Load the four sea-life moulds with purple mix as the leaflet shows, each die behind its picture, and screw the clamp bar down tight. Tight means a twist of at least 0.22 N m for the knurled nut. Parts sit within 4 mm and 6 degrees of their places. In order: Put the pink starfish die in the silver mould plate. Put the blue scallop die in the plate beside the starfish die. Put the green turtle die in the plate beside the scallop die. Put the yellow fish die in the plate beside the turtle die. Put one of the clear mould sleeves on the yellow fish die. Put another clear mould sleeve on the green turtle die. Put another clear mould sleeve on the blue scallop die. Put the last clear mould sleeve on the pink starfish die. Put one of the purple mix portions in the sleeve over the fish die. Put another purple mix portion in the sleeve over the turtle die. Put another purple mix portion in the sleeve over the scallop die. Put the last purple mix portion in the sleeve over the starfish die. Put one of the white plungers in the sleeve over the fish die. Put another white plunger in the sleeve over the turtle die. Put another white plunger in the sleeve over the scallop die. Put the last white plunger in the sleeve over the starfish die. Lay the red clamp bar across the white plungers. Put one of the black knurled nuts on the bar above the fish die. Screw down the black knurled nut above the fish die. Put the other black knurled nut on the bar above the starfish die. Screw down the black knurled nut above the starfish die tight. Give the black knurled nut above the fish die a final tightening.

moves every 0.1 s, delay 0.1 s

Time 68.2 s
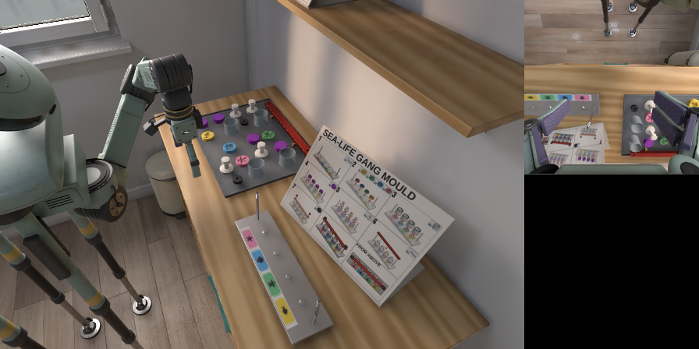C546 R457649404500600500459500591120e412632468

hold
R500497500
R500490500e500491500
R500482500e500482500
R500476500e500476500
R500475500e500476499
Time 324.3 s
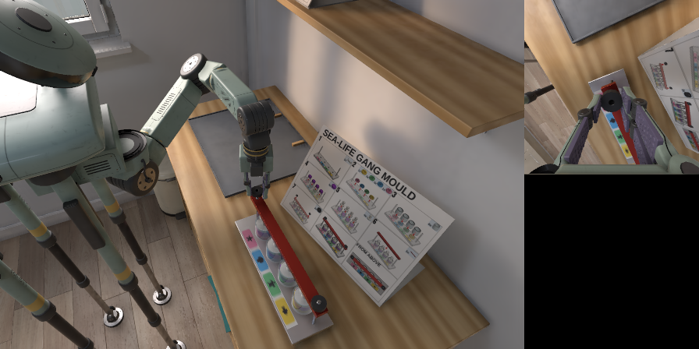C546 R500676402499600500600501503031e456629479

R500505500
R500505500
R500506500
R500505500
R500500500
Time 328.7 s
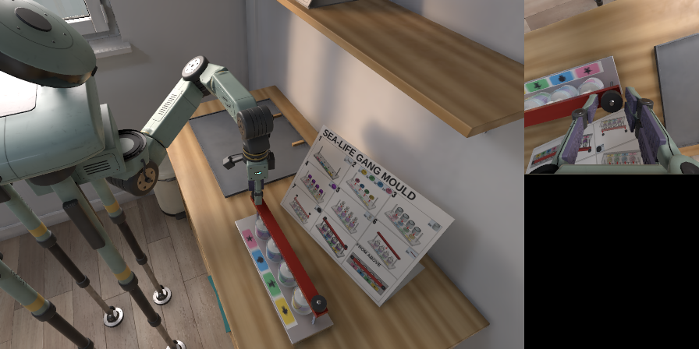C546 R500679402500600500476500597043e457631480

R500500500500439500500e499498499
R500500500500440500500e500499499
R500500500500439500500e501501500
R500500500500440500500e503503500
R500500500500440500500e501500499
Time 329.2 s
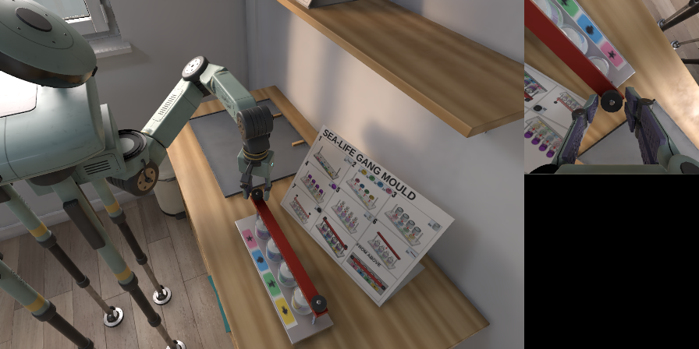C546 R500679402500600500403500523043e457632480

R500500500500439500500e501501500
R500500500500439500500e501501500
R500500500500438500500e500499499
R500500500500440500500e499498499
R500500500500441500500e501501500
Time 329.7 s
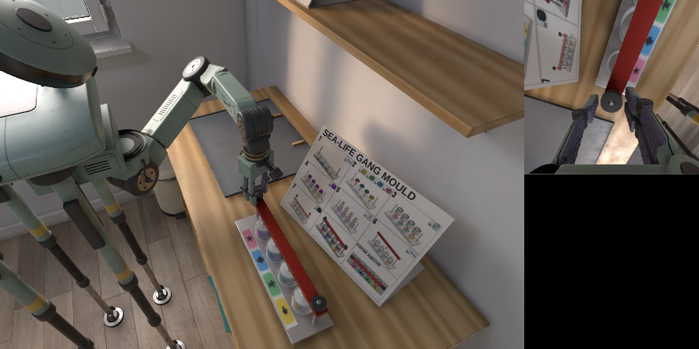C546 R500679402500600501436501423043e458632480

R500500500500439500500e500500500
R500500500500438500500e499498500
R500500500500439500500e500500500
R500500500500439500500e501501500
R500500500500439500500e499498500
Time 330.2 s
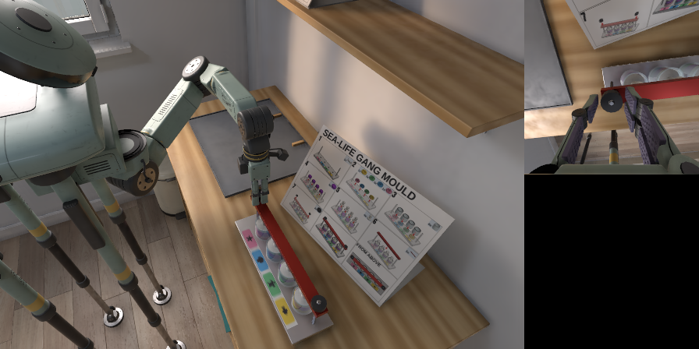C546 R500679402500600500539500408043e457631480

R500500500500441500500e499499500
R500500500500439500500e500501501
R500500500499438500500e497496499
R500500500500447500486
R499500500500489500500e499499500
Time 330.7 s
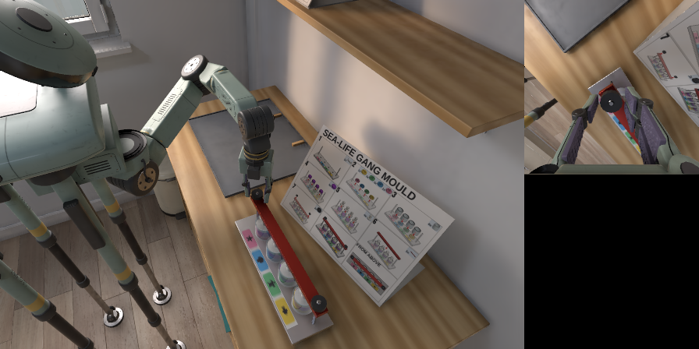C546 R500679402500600500600500492043e457631480

R500499500500532500500
R501500500500556500500
R500501500500560500500e519532502
R501501500500562500500e513522501
R501501500500561500497e505508500
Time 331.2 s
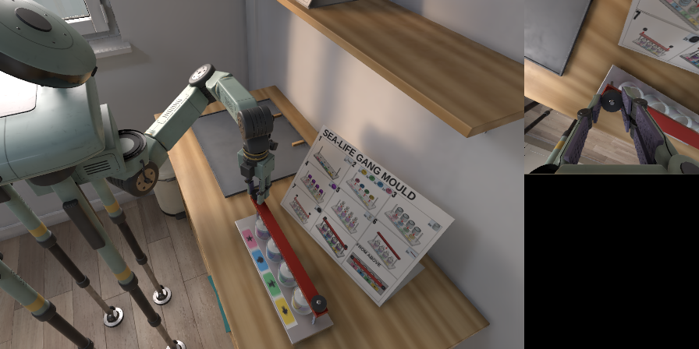C546 R500678402500600500574500433032e461638481

R501501500500561500500e501502500
R501501500500561500500e499498500
R500501500500561500500e498498501
R500501500500562500500e500500500
R500501500500560500500e499499500
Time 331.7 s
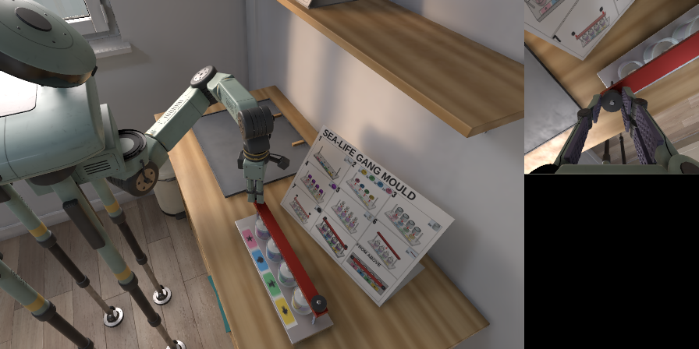C546 R500679402500600501474501404032e462640480

R500501499500561500500e501502500
R500501499500560500500e501503501
R500501500500562500500e499500501
R500501500500561500500e498499501
R500501500500561500500e500502501
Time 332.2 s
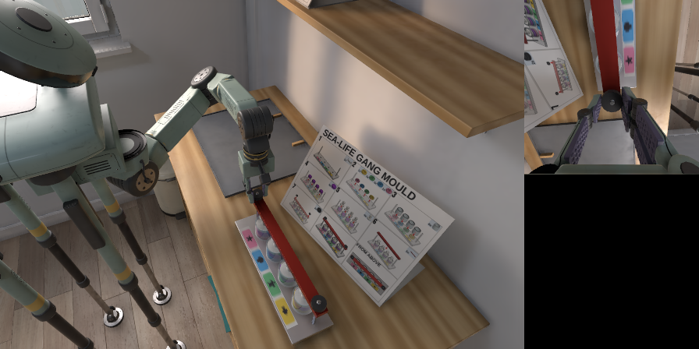C546 R500679402501600500402501480032e462640481

R499501500500561500500e499500501
R499501500500560500500e498497500
R499501500500560500500e501503500
R499501500500561500500e501503500
R499501500500562500500e500501500
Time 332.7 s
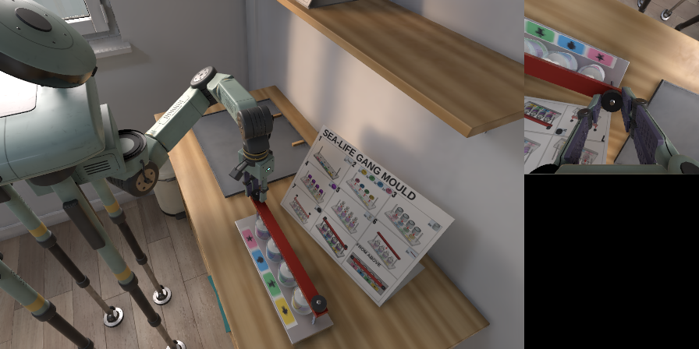C546 R500679402501600499437501578032e462640481

R499501500500561500500e501501499
R500501501500560500500e500499499
R500501501500561500500e499497499
R500501501501560500500e502503500
R500501501501557500500
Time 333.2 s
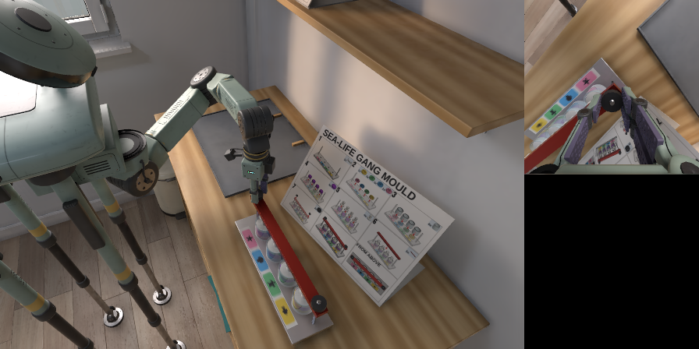C546 R500679402500600499540501592032e462640481

R500501501500538500500
hold
hold
hold
R500500500500500500500
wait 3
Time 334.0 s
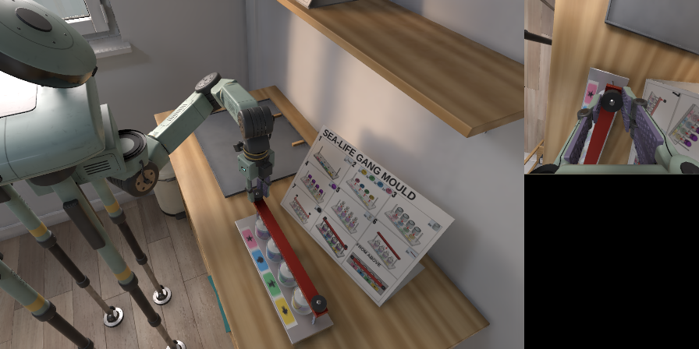C546 R500679402500600499576501565032e465645481

R500500501501475500511
R500500501501451500500
R500500501500439500500e481468500
R500500500499439500500
R500500500500440500500e488480499
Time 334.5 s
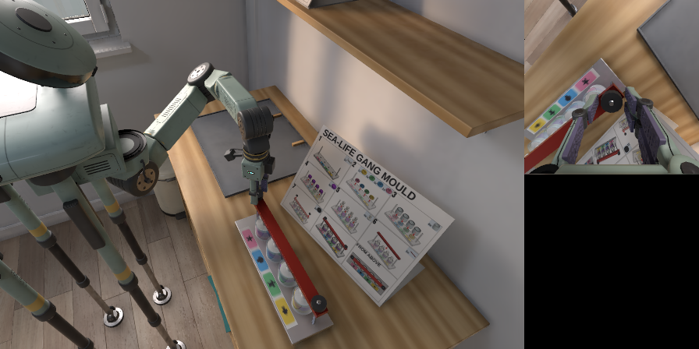C546 R500679402500600500519500598043e460637481

R500500500500439500500e497495499
R501500500500439500500e500500500
R501500500499439500500e500501500
R500500500500439500500e500501501
R499500500500439500500e500500500
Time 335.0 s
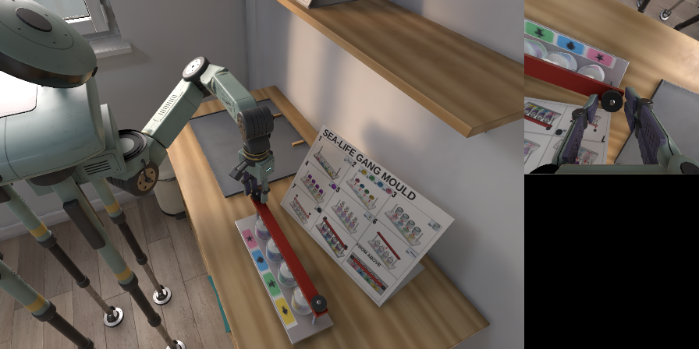C546 R500679402500600500421500561043e457632480

R500500500500440500500e499498500
R500500500500440500500e500500500
R500500500500439500500e500500500
R500500500500438500500e499497499
R500500500500438500500e500499500
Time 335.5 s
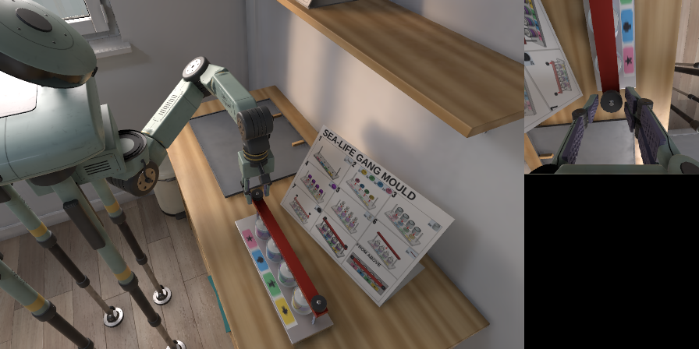C546 R500679402500600500409500458043e457632480

R500500500500440500500e501501500
R500500500500439500500e499499500
R500500500500439500500e500500500
R500500500500439500500e503504500
R500500500500438500500e503505501
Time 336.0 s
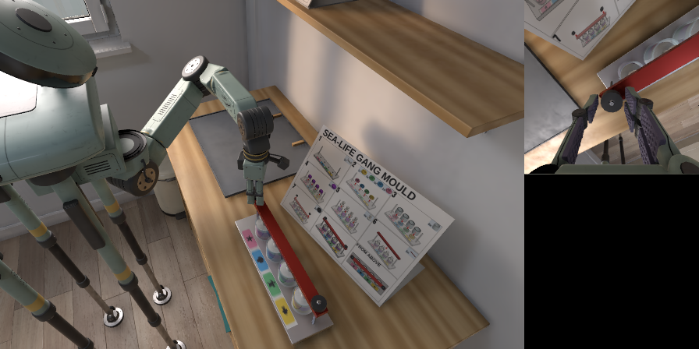C546 R500679402500600500496500400043e457631480

R500500500500439500500e499499500
R500500500500440500500e499498500
R500500500500440500500e501501500
R500500500500440500500e497495499
R500500500500439500500e496494499
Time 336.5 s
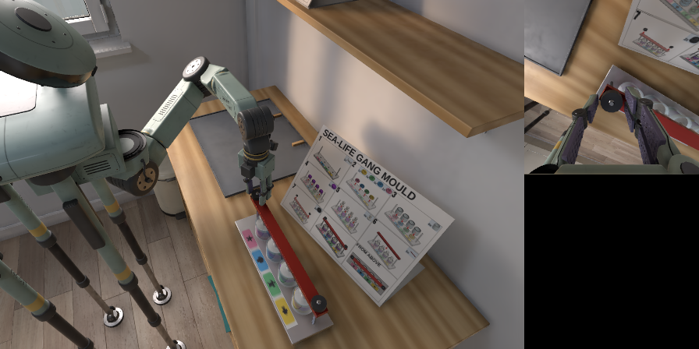C546 R500679402500600500587500451043e458632480

R500500500500448500486e495493499
R500500500500488500500
R500500500500533500500e512521503
R500500500500556500500
R501501500500560500500
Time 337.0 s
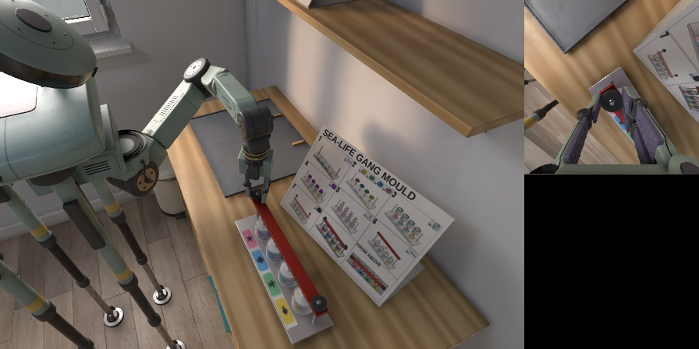C546 R500679402500600500595500470032e458633480

R501501500500561500500e510515500
R501501500500561500500e501501500
R500501500500562500500e498497500
R500501500500561500500e501502500
R500501500500561500500e501501500
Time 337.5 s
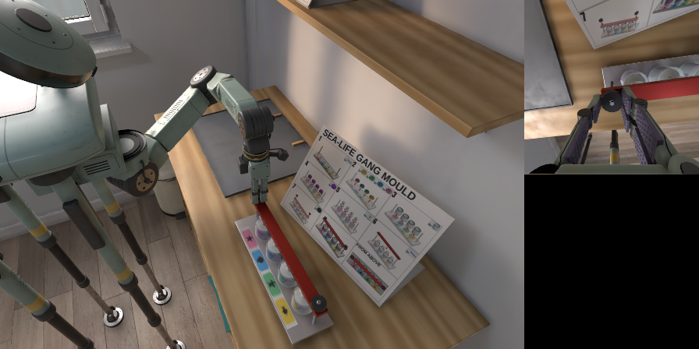C546 R500679402500600500517500401032e462640481

R500501500500561500500e501502500
R500501500500560500500e500501500
R500501500500561500500e498498500
R500501500500561500500e498497500
R500501500500562500500e500500500
